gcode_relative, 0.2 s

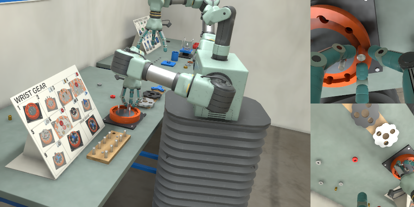R 311 -420 295, 0 0 -100, 0 100 0, 142, tips 0 -82 147, 71 41 147, -71 41 147. L 380 -167 58, 0 0 -100, 6 -100 0, 21, tips 0 18 147, 16 -9 147, -16 -9 147. Base. Camera 262 1250 676, 0 -92 -39, -99 -4 11

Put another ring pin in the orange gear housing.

T2 G91 G1 X0.1 Y-0.6 Z12.5 A0.0 B0.0 C0.0 S21.5
